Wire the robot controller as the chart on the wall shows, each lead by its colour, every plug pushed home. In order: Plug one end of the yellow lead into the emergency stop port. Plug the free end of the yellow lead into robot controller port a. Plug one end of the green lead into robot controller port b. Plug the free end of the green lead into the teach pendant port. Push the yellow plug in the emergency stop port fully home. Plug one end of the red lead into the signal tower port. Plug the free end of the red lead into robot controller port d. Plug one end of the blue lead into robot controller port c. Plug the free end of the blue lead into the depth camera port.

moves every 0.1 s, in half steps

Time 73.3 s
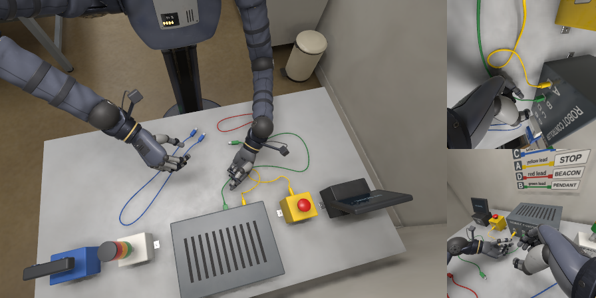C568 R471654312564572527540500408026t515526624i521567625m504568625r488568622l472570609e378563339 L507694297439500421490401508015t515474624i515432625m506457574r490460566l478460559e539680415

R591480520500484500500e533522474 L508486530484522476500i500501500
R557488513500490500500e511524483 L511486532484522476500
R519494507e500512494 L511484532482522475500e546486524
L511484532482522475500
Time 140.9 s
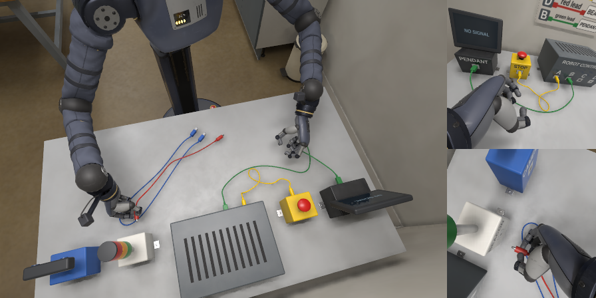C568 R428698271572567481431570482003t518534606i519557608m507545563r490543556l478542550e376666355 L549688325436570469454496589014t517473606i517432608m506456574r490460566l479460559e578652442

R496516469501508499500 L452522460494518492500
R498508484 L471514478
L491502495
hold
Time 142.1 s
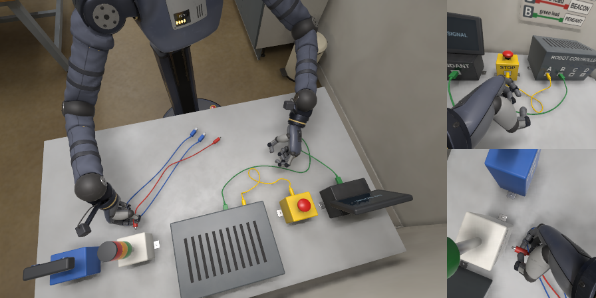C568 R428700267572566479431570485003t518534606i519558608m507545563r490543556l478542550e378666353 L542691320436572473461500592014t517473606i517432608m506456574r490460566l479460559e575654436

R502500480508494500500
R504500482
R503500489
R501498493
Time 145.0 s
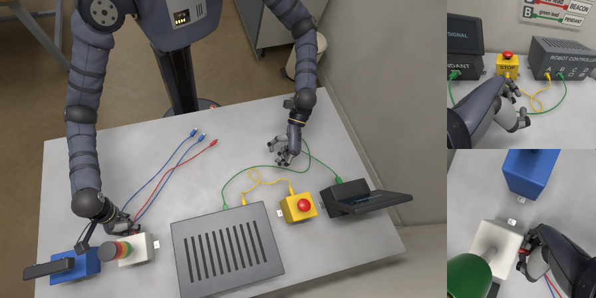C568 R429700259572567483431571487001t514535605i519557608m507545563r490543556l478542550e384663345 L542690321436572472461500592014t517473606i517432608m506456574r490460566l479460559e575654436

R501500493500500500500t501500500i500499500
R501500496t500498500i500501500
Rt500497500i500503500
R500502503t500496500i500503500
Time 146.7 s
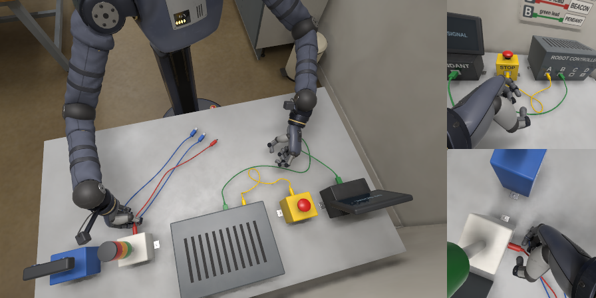C568 R428701265572567483431571487014t517526607i518568608m507543574r490540566l478539560e380665350 L542691320436572473461500592014t517473606i517432608m506456574r490460566l479460559e575654436

R478480509e476488505
R469468515500498500500
R471460525499496501500
R479460527494488503500
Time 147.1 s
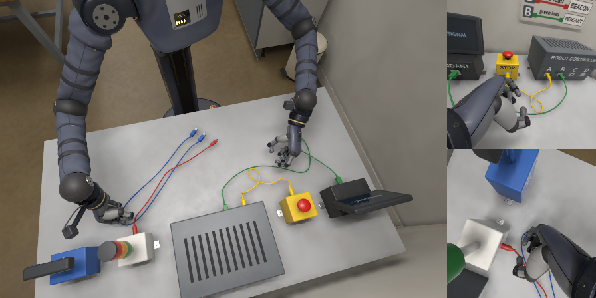C568 R422694269572568484430570484014t517526607i518568608m507543574r490540566l479539560e375663352 L542691320436572473461500592014t517473606i517432608m506456574r490460566l479460559e575654436

R494468527490476502500
R504476528486468503500
R511482529484466502500
R515484531484466502500
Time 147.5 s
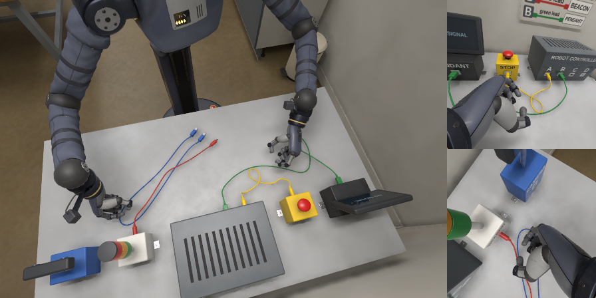C568 R423689275573568494435566462014t517526607i518568608m507543574r490540566l479539560e369661356 L542691320436572473461500592014t517473606i517432608m506456574r490460566l479460559e575654436

R519486535485468505500
R524488536485468505500
R528490537484466502500
R532492539484466502500
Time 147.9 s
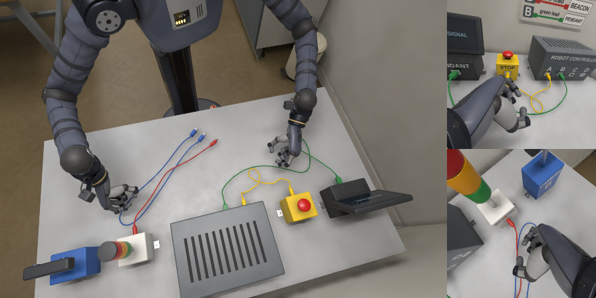C568 R429686283572570504446559440014t517526607i518568608m507543574r490540566l479539560e365660361 L542691320436572473461500592014t517473606i517432608m506456574r490460566l479460559e575654436

R535494542485466505500
R538496544485466505500
R542496543484466502500
R545498543484468502500
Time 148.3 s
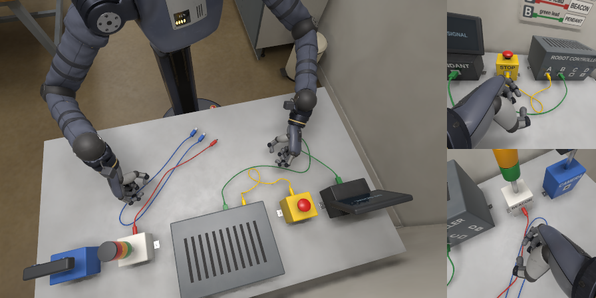C568 R437685293567573513462549422014t517526607i518568608m507543574r490540566l479539560e363660365 L542691320436572473461500592014t517473606i517432608m506456574r490460566l479460559e575654436

R546502544486468503500e492496509
R548504548485466505500
R548506548485466505500
R548508548484466502500
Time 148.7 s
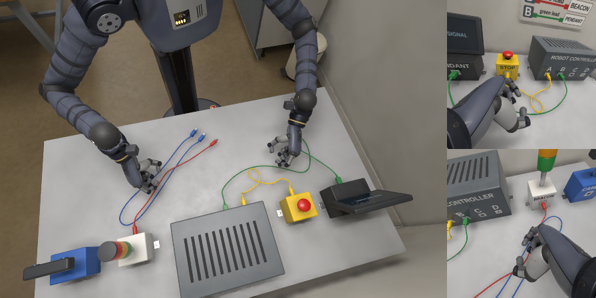C568 R447687303561577520481538409014t517526607i518568608m507543574r490540566l479539560e361660367 L542691320436572473461500592014t517473606i517432608m506456574r490460566l479460559e575654436

R548508548484468502500
R548508548484468502500
R549510547486466503500
R549512547485466505500
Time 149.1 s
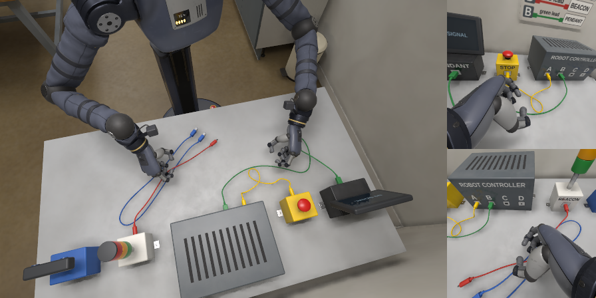C568 R457689314553581525504528404014t517526607i518568608m507543574r490540566l479539560e362661367 L542691320436572473461500592014t517473606i517432608m506456574r490460566l479460559e575654436

R551514545483466503500
R551514545484468502500
R548514543486468503500
R546516541485466505500
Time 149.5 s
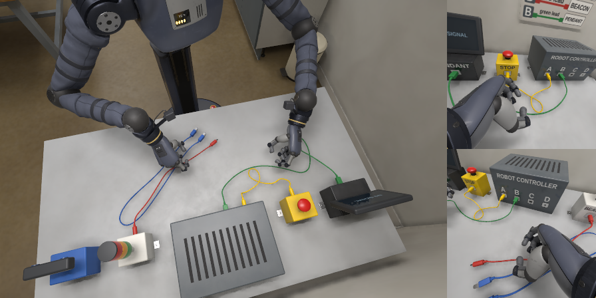C568 R467692323544585528527517405014t517526607i518568608m507543574r490540566l479539560e365663366 L542691320436572473461500592014t517473606i517432608m506456574r490460566l479460559e575654436

R546518541483466503500
R543520539484468502500
R539520537486468503500
R535522533486466503500
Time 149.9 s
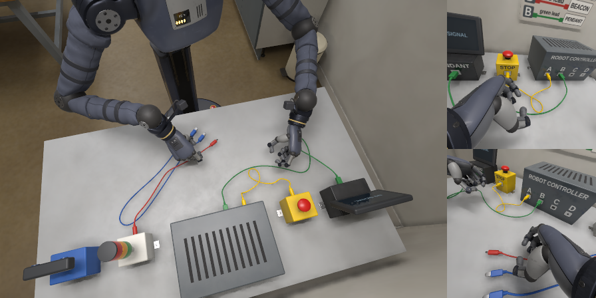C568 R476697332535590527550507413014t517526607i518568608m507543574r490540566l479539560e370666364 L542691320436572473461500592014t517473606i517432608m506456574r490460566l479460559e575654436

R532520530486466503500
R531522532486472503500
R531526535490478502500
R523524528494486500500
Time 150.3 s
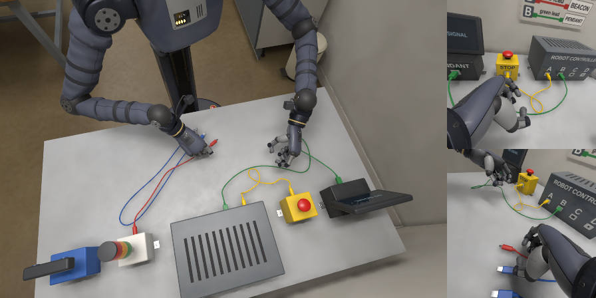C568 R482702339528592526565501424014t517526607i518568608m507543574r490540566l479539560e374668362 L542691320436572473461500592014t517473606i517432608m506456574r490460566l479460559e575654436

hold
hold
hold
R500500500
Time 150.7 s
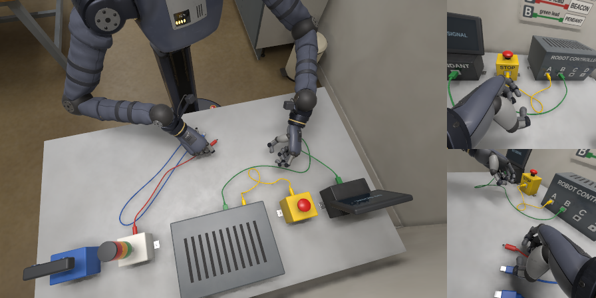C568 R483703339528592525566500425014t517526607i518568608m507543574r490540566l479539560e374669363 L542691320436572473461500592014t517473606i517432608m506456574r490460566l479460559e575654436

R504502501t501501500
R517510502499494501500t501503499i500497499l500500499
R530518506499488501500t501502500i500498500l501500500
R530522506500490500500t500503499i500497499m500500499l500500499
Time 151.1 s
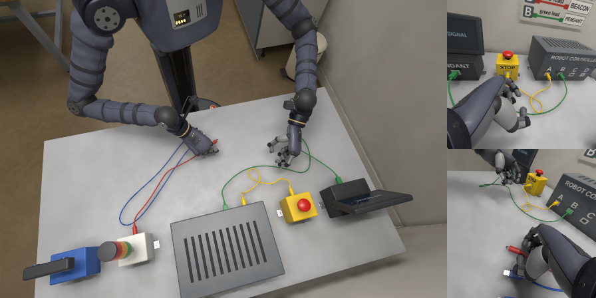C568 R487706340526593527570501429011t518528606i518566608m507543574r490540566l479539559e378670362 L542691320436572473461500592014t517473606i517432608m506456574r490460566l479460559e575654436

R519524507500494500500t500499500i499500500m499500500l501500500
R510524507t499500500i499500500
R506524508t500499500i500501500m500500501
R503516506
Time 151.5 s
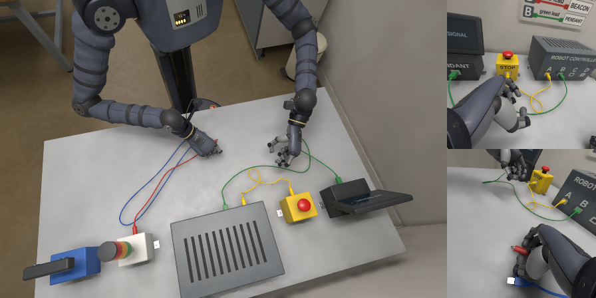C568 R489711342526593527571500430011t517528606i517566607m506543574r490540566l479539559e380672363 L542691320436572473461500592014t517473606i517432608m506456574r490460566l479460559e575654436

hold
Rt500500501i500500501
hold
hold
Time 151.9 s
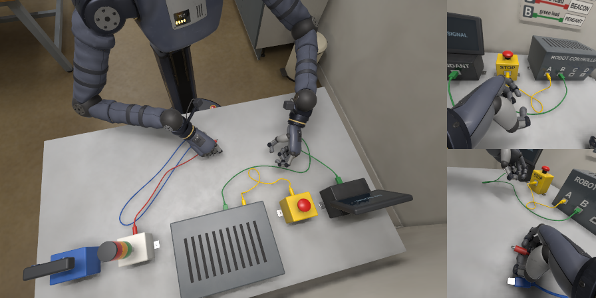C568 R489711342526593527571500430011t518528606i518565608m506543574r490540566l479539559e380673363 L542691320436572473461500592014t517473606i517432608m506456574r490460566l479460559e575654436

hold
Rt500504500i500496500
Rt500505500i500495500
R500504500
Ri501495500
